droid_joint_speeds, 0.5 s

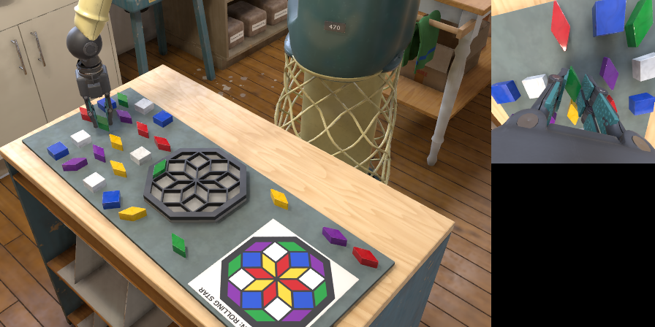R joints 142 20 -27 112 5 -27 -74, 591 -560 60, -1 0 -100, -59 81 1, 26. Torso joints 655. Base. Camera 1649 229 987, -71 -25 -66, -32 95 -1

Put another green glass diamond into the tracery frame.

[0.10, -0.21, 0.15, 0.17, 0.01, 0.02, -0.03, 0.82, 0.000, 0.000, 0.000, 0.000]
